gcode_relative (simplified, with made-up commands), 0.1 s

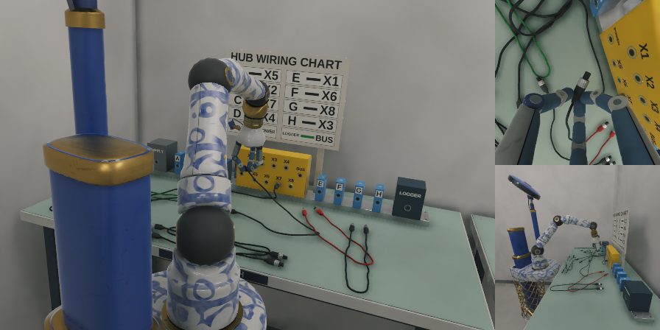R 578 248 131, 13 15 -98, 76 -65 0, 7, tips 0 -15 147, 7 9 144, -5 7 143. Base. Camera -481 -431 545, 80 51 -31, 55 -83 6

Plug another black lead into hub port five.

G91 G1 X7.1 Y2.7 Z-12.3 A1.0 B-1.6 C-7.7 S0.3
